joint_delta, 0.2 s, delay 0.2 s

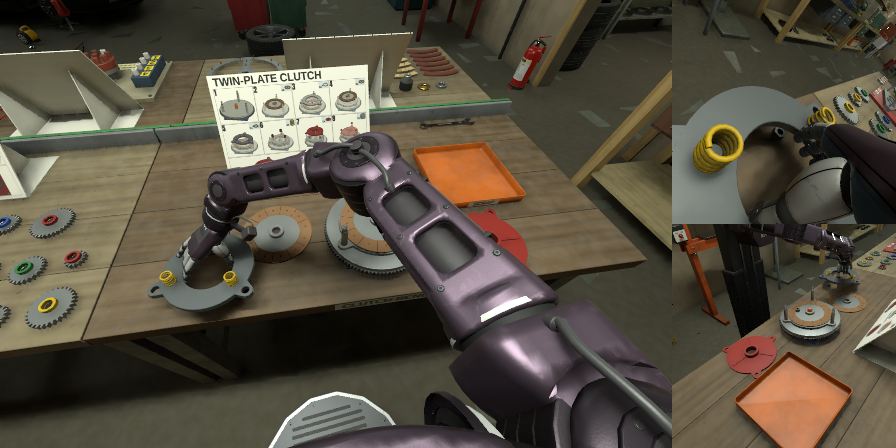R joints 85 -2 -114 62 129 -45 -60, 472 163 908, 0 -6 -100, -27 96 -5, 78, tips 23 16 108, 20 107 93, 2 107 103, -12 99 99, -32 103 71. Torso joints 717. Base. Head -13 52. Camera 128 -16 1431, 60 -14 -79, -23 -97 0

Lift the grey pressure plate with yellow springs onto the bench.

R462485536471454490513502t513455484i505513489m497517487r488518487l500501499 T503 B500500500
